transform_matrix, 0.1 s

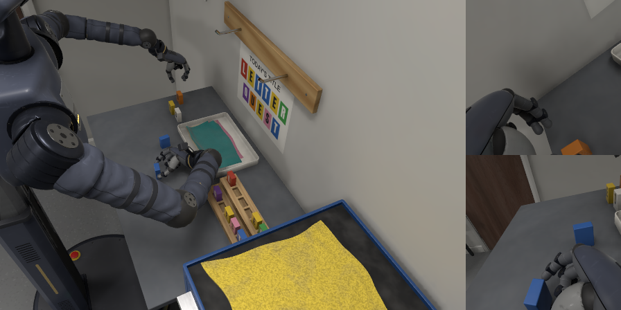R 322 89 38, -78 10 -62, 12 99 0, 33, tips 15 14 124, 15 80 125, 6 44 71, -10 41 63, -22 40 56. L 522 475 121, 0 0 -100, -100 -5 0, 32, tips 15 -23 124, 24 -71 125, 6 -71 126, -10 -40 66, -21 -39 59. Base. Camera 179 -794 1011, 30 63 -72, 92 -40 4
right matrix: -0.616 0.123 -0.778 0.322 0.077 0.992 0.096 0.089 0.784 -0.001 -0.621 0.038; gripper: 0.033; thumb: 0.015 0.014 0.124; index: 0.015 0.080 0.125; middle: 0.006 0.044 0.071; ring: -0.010 0.041 0.063; little: -0.022 0.040 0.056
left matrix: 0.054 -0.999 0.002 0.522 -0.999 -0.054 -0.002 0.475 0.002 -0.002 -1.000 0.121; gripper: 0.032; thumb: 0.015 -0.023 0.124; index: 0.024 -0.071 0.125; middle: 0.006 -0.071 0.126; ring: -0.010 -0.040 0.066; little: -0.021 -0.039 0.059
base: 0.000 0.000 0.000

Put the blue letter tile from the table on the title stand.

right matrix: -0.617 0.123 -0.778 0.323 0.077 0.992 0.096 0.089 0.784 -0.001 -0.621 0.039; gripper: 0.034; middle: 0.006 0.043 0.074; ring: -0.010 0.041 0.065; little: -0.022 0.040 0.058
left ring: -0.010 -0.040 0.065
